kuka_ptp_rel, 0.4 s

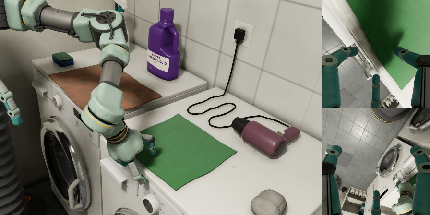R joints 108 5 -87 89 146 -116 33, 450 53 1080, 0 0 -100, 0 100 0, 142, tips 0 -82 147, 71 41 147, -71 41 147. L joints 92 35 -115 79 -137 106 104, 568 373 856, -2 48 -88, -3 88 48, 81, tips 0 49 147, 42 -25 146, -42 -25 146. Torso joints 349. Camera 1086 -34 1437, -64 58 -51, 64 77 7

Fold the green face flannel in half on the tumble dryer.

R: PTP_REL {A1 -0.02, A2 0.06, A3 0.01, A4 0.02, A5 -0.01, A6 0.00, A7 -0.03}
L: PTP_REL {A1 -1.12, A2 -2.82, A3 -2.32, A4 -1.20, A5 -2.52, A6 1.20, A7 2.17}
L: GRIP(71.8)
L: SET_thumb({thumb_x 0.0, thumb_y -3.5, thumb_z -0.3})
L: SET_index({index_x -4.3, index_y 3.3, index_z 0.0})
L: SET_middle({middle_x 4.3, middle_y 2.8, middle_z 0.0})
